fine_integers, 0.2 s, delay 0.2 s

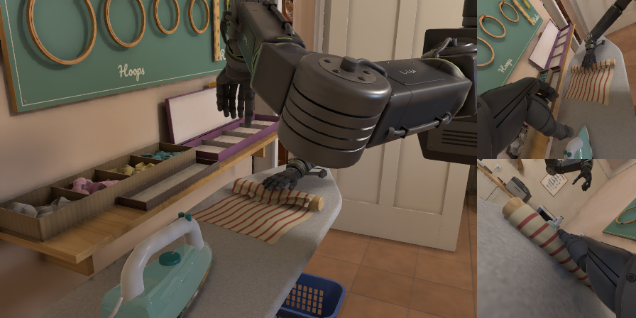R 494 -139 870, 3 56 -83, 5 82 56, 25, tips 46 87 64, 23 121 81, 4 129 86, -14 121 82, -34 103 71. L 420 233 1205, 0 0 -100, -70 71 0, 60, tips 13 -3 105, 18 -76 106, 3 -76 105, -11 -76 102, -24 -78 91. Base. Camera 37 911 1366, 48 -82 -30, -87 -50 0
49411,-13853,86970,832,29832,9226,2545,4613,8676,6353,2252,12089,8132,381,12873,8590,-1447,12110,8222,-3386,10310,7128,42015,23337,120465,-11939,29056,58,6031,1261,-287,10474,1798,-7569,10558,338,-7587,10524,-1061,-7633,10229,-2351,-7767,9080,0,0,0

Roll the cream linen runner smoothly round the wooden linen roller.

49299,-16002,86785,813,29832,9200,2558,4685,8611,6404,2249,12055,8188,369,12833,8598,-1442,12124,8207,-3397,10319,7116,42019,23341,120453,-11939,29056,61,6065,1265,-266,10472,1794,-7589,10556,342,-7607,10526,-1057,-7653,10228,-2343,-7780,9081,-2,0,0
